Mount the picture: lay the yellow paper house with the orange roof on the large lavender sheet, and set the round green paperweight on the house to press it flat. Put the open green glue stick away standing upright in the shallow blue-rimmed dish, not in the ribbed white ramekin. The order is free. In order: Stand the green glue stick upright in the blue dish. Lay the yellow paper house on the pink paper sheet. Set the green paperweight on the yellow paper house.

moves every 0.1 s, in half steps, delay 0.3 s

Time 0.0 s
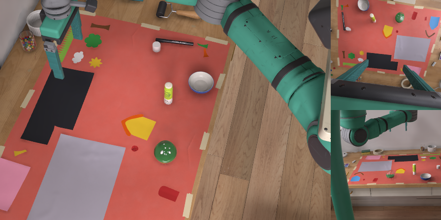C558 R443767462500600500475500403128e538712464

hold
R514508504
R536520508
R558536516500502500500
R575546518500504500484
R585552521e587532541
R588552522500502500482e588530537
R588554522498504499500e587534530
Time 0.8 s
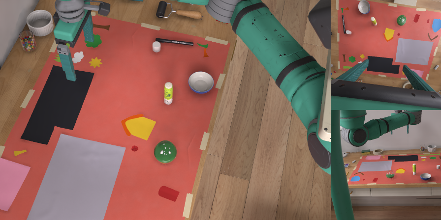C558 R452773464500600501474500404128e546716469

R587554521498504499485e587536526
R587554521499504497500e585536521
R586556523499504497486e584536516
R584556522500506500500e585536510
R585556521500504500489e586536506
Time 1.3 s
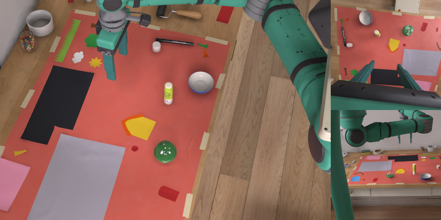C558 R476787470499600501470500404083e570725478

R583558520498504499500e582536502
R578564520
R569562516500502500500
R559556514501502498500
R543542512501502498500
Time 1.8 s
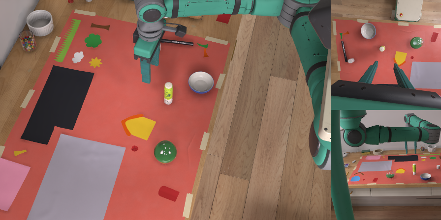C558 R497802475500600500467500406058e594735481

R526528506
R512514503
hold
hold
R500502500
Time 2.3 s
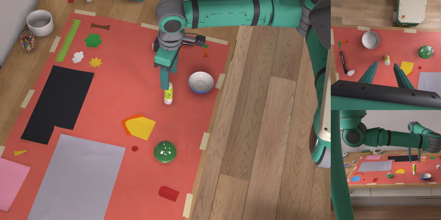C558 R511815479500600500465500406058e608744479

R503518497e503504499
R505538493e506516496
R504556495e503528493
R502564496e501534492
R501554498e501528492
R500540500
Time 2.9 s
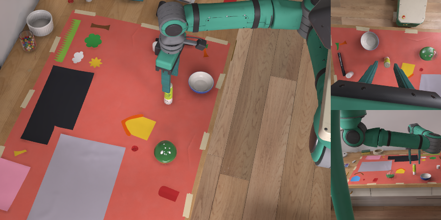C558 R512818478500600500465500406058e609746479

R501528503
R500522500
hold
R498502499
R500500500500500500460
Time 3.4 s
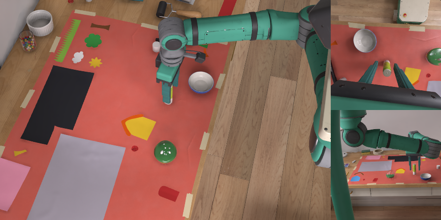C558 R512833478500600500465500406058e609753477

R500500500500500500460
R500500500500500500472
hold
R500498500
R500488500
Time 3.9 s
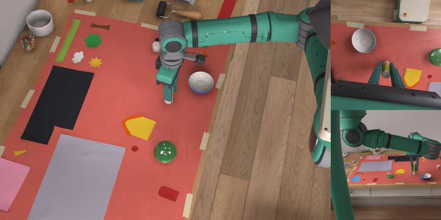C558 R512834478500600500465500406029e609754476

R500476500
R500458500
R500446500
R500448500e501468509
R498460499
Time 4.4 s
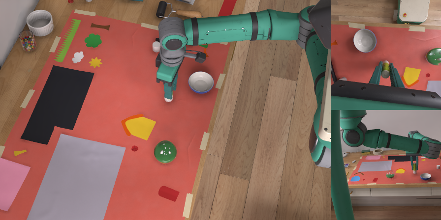C558 R512831478500600500465500406026e609752477

R498478499
hold
hold
hold
R525500513
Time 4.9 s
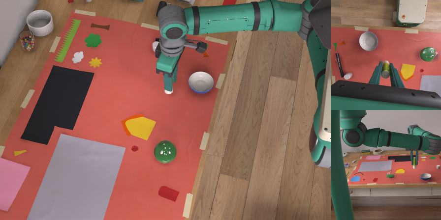C558 R512821478500600500465500406026e609746478

R551502528
R574502540
R585504545e582492485
R585504545e579490483
R572504539e563494483
R549504527e542496487
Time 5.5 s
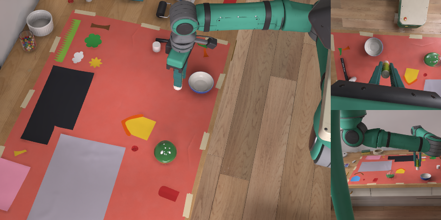C558 R522821483500600500465500406026e619746477

R528502516
R513500505
hold
hold
R500500500
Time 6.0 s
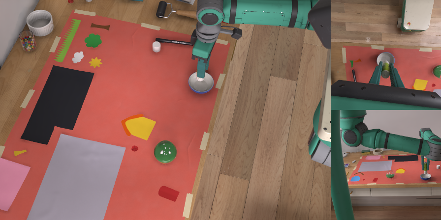C558 R538822492500600500465500406026e633745473

R502500501
R504500502
R504510502
R498530499
R496540498
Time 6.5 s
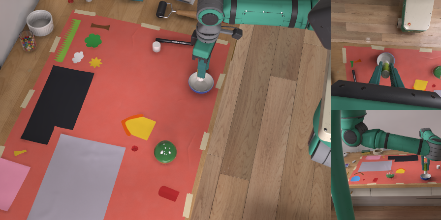C558 R538822492500600500465500406026e633745473

R496536498
R498526499
R498520499
R500514500500500500528
R500508500
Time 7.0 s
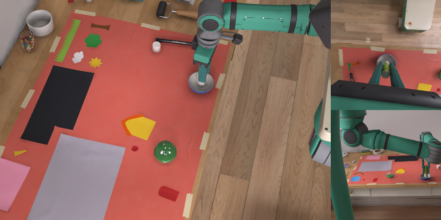C558 R539829492500600500465500406026e633749472

hold
hold
hold
hold
R503474499e505480504
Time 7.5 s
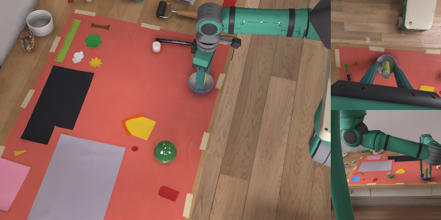C558 R539833492500600500465500406054e633751472

R500448500e505466509
R495426496e502460512
R484420487500500500507e493460512
R460442466e470474515
R435476449500502500510e445494518
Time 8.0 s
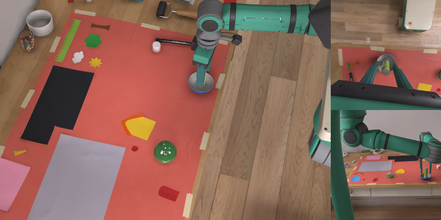C558 R539827492500600500465500406054e633747473

R422500437e429508518
R423510435498502499509e427514515
R423514435e424516511
R424514438500500500508e423516509
R424514438e422518504
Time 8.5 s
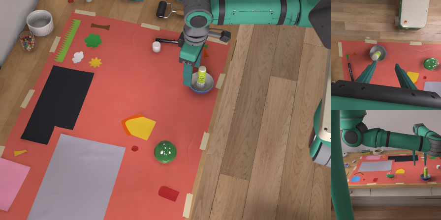C558 R526816482500600501464501407069e623743477

R424514438499502502506e419518501
R424518438e418518498
R428522439e420518494
R440530451
R456534464
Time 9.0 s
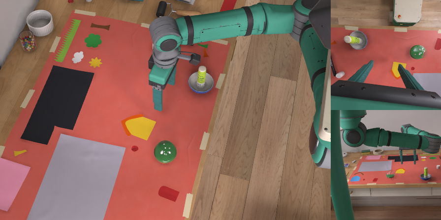C558 R508819466501600500464501407092e601747479

R472528479
R486518487
R495510496
hold
hold
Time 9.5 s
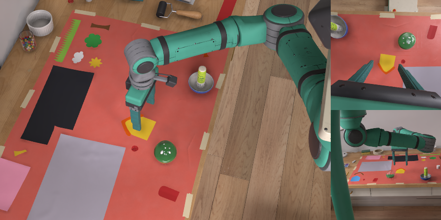C558 R491827453500600500463500407092e585752477

hold
R500524500
R500550500500502500500
R500560500
R500554500e499522491
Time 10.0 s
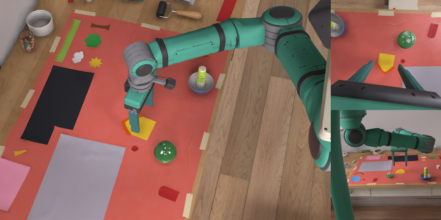C558 R491829452500600500463500407092e585753476

R500540500
R500526500500500500497
R500516500
R499508502502500501491
hold
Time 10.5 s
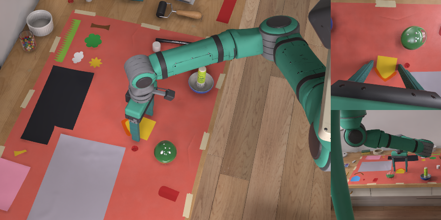C558 R491842452500600500462500407092e585760474

R500500500500500500500
hold
hold
hold
R500500500500500500505
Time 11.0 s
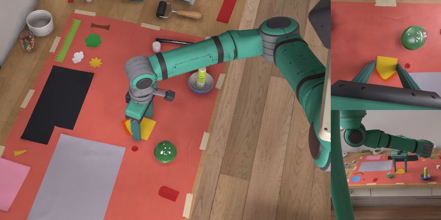C558 R491843452500600500462500407079e585760474

R498500499500500500487
R499504497
R497504497500500500480
hold
R498500499500500500500
R498492499
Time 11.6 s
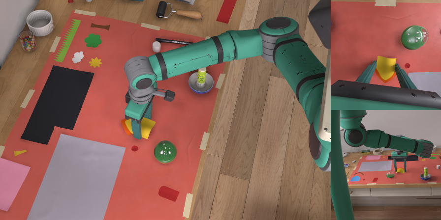C558 R491843452500600500462500407066e585761474

R500476500
R500458500
R500450500
R501454498
R500468500e499478508
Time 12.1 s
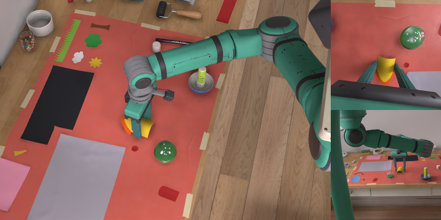C558 R490842452500600500462500407062e584760474

R500484500
hold
hold
R489478489
R475456472500498500500
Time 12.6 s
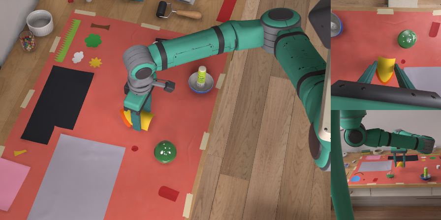C558 R491831452500600500462500407062e584754476

R459454452500496500500
R444462437500494500500
R435476427500492500500e414486483
R431490421500492500500e410490477
R432498419500492500500e409498468
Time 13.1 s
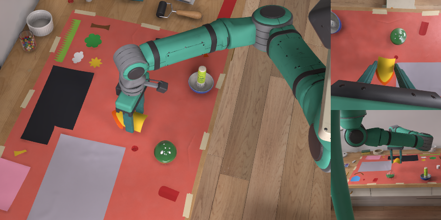C558 R484823444500600500464500407062e578752476

R432500419500492500500e412500463
R432500419500492500500e415500460
R429502420499492502500e417500456
R431514423499492502500e421504451
R435530427499492502500e429512448
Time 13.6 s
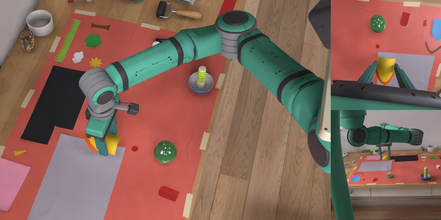C558 R467820425501600500470501404062e553750468

R450556440499492502500e445526451
R464576457499494502500e466536457
R479574478
R494560493501498503500
R500540500
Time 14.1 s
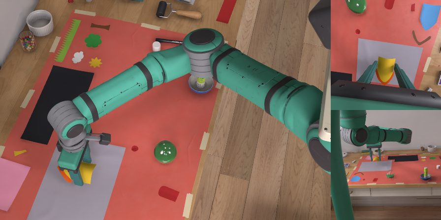C558 R449830404501600500478500402062e533752455

R500526500500500500530
R499514502
hold
hold
hold
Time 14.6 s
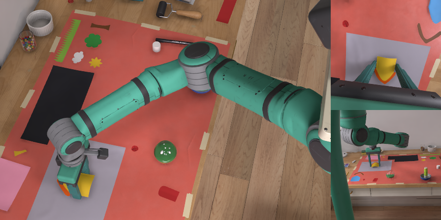C558 R447842402501600500479500402086e531760450

hold
R502472501
R507442503e505470519
R528426512e520462535
R552426522500502500505e541468546
R574446531e563482552
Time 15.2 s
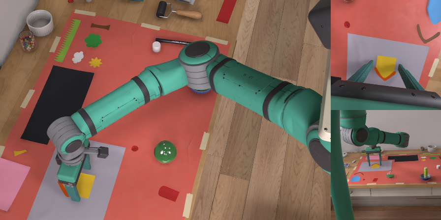C558 R448840402501600500479500402092e531759450

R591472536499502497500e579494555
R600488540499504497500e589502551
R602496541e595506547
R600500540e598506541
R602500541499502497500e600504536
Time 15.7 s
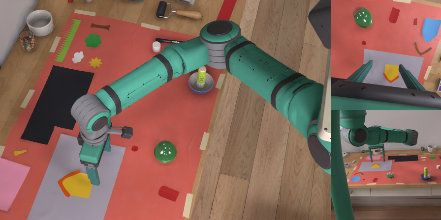C558 R466824410500600500478500403097e544753462

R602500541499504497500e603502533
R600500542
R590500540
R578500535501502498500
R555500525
